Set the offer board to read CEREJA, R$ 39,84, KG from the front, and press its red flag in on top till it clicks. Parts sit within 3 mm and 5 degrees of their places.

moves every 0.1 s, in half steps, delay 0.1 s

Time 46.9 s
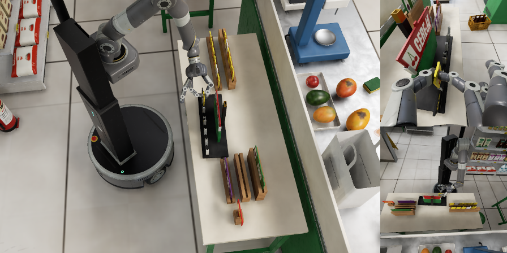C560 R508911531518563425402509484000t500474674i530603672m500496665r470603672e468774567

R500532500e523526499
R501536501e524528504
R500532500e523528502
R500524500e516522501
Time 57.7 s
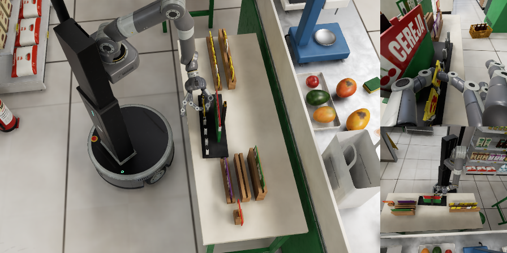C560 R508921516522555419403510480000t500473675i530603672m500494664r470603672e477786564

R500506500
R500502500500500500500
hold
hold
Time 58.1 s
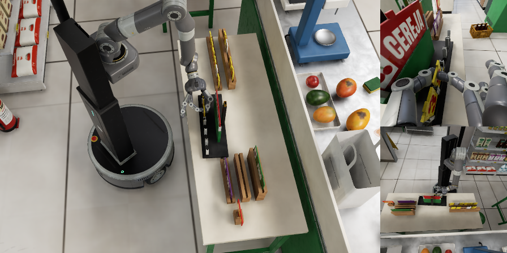C560 R508922516522555419403510480000t500473675i530603672m500494664r470603672e478786564

Rt500487500m500505504
Rm500506505
Rt500487499m500507505
Rt500488500m500504504
Rt500496501m500500501
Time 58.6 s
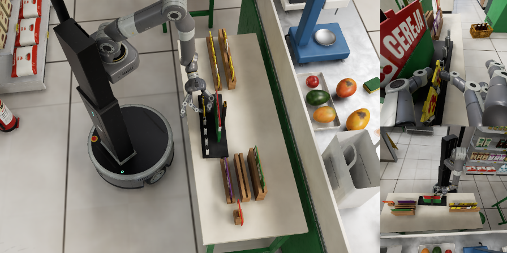C560 R508922516522555419403510480018t500459675i530603672m500500669r470603672e478786564

Rt500500501m500498500
Rm500498499
hold
hold
R499480501
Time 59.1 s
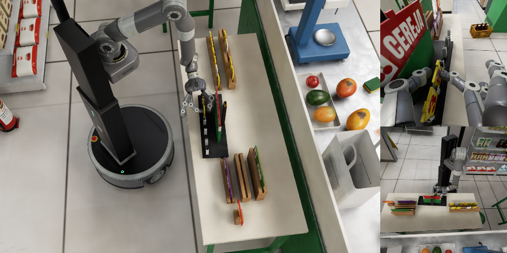C560 R508922516522555419403510480016t500459676i530603672m500498669r470603672e478786564

R496460502
R493454507
R493460516e473466505
R495472540e482478516
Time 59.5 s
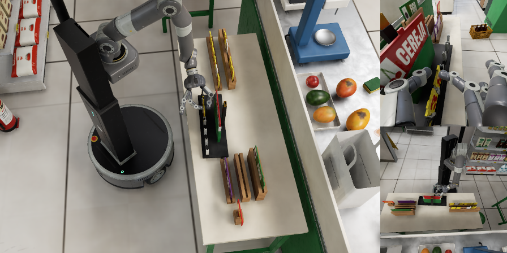C560 R507913518523555420403510479016t500459676i530603672m500498669r470603672e472778565

R496482562e490488534
R501490586500500500500e497496547
R507498597500498500500e501504554
R511504602501498501500e504510554
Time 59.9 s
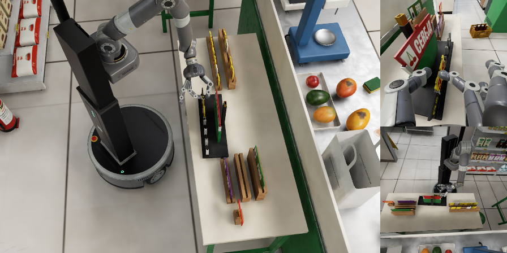C560 R507910536524555420403510479016t500459676i530603672m500498669r470603672e470777574

R514506601503498500500e504512551
R517506601503498500500e504514548
R518506600503498500500e505518547
R521506600503498500500e505518547
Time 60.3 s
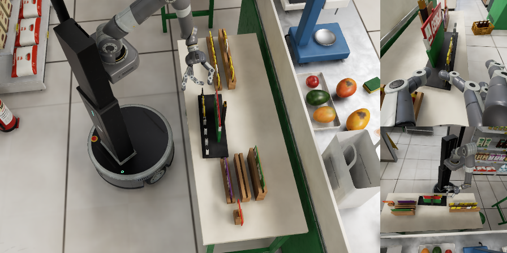C560 R510911559525557422403511477016t500459676i530603672m500498669r470603672e471780585

R521506600503498500500e505520547
R524506600503496500500e505522544
R524504600503496500500e504524542
R524504597503498500500
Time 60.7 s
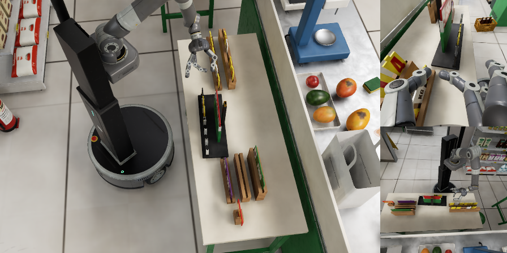C560 R515913581526558423404511475016t500459676i530603672m500498669r470603672e472785595

R524502600503498500500
R522500601503496500500
R518502600e501530542
R515502592501498499500
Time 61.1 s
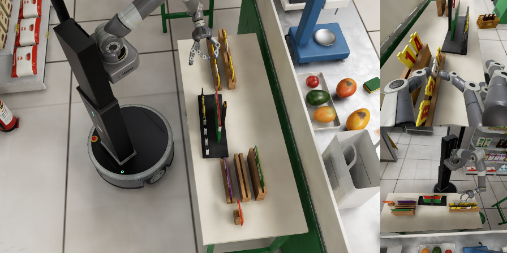C560 R519913604527560425404511474016t500459676i530603672m500498669r470603672e472791606

R513504582
R507508568
R503514549
R502518524
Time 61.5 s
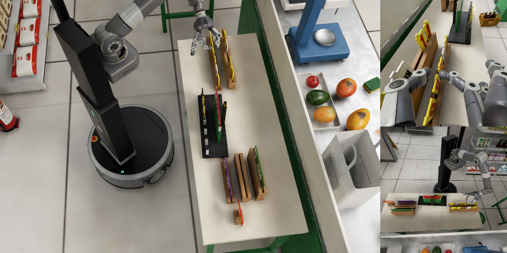C560 R521915619528560425404511474016t500459676i530603672m500498669r470603672e471798615

R502518507
R500510500
hold
hold
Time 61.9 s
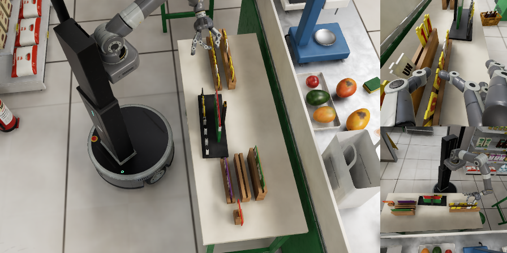C560 R521917620528560425404512474016t500459676i530603672m500498669r470603672e472800616

R501500499
hold
R500500500
R500508500501500501500
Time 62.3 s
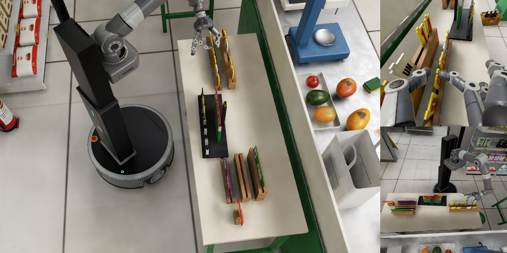C560 R521917620528560425404512474016t500459676i530603672m500498669r470603672e472800616

R499526499e511518497
R500538497e514528500
R503538500
R504530501
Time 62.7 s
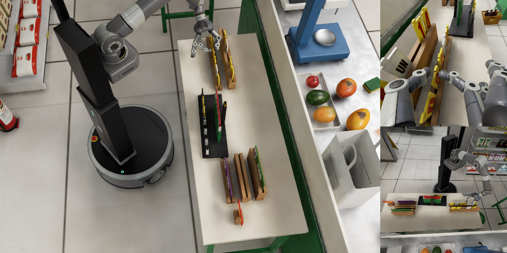C560 R522924620527560425404511474016t500459676i530603672m500498669r470603672e474805617

R504520501
R504510498
hold
R500500500
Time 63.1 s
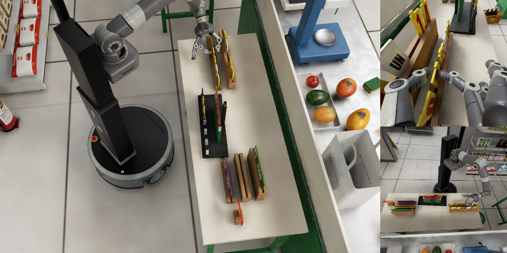C560 R522927620528560425404511474016t500459676i530603672m500498669r470603672e475808617

hold
hold
Rt500511501m500490493
Rt500518497
Rt500519496m500490493
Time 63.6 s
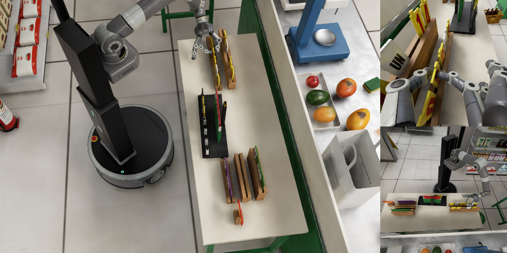C560 R522927620528561425404511474001t500467676i530603672m500491664r470603672e475808617

Rt500519495m500492493
Rt500519494m500490492
Rt500519494
Rt500517494
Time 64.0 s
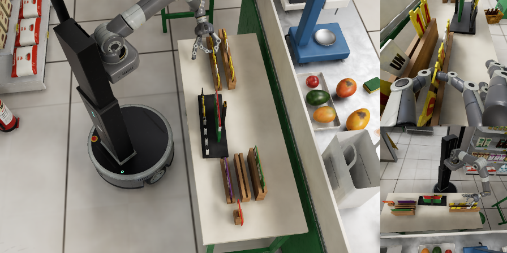C560 R522927620528561425404511474000t500472675i530603672m500494664r470603672e475808617

Rm500488492
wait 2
R500480500
R499462499
R490456490
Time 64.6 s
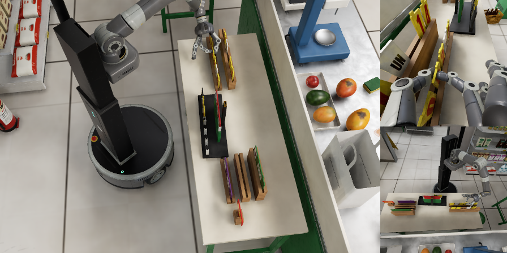C560 R523924620528560425404512473000t500472675i530603672m500494664r470603672e474804617

R478462477
R468470456e492452468
R459476433500502500500e493450458
R454480418e490448458
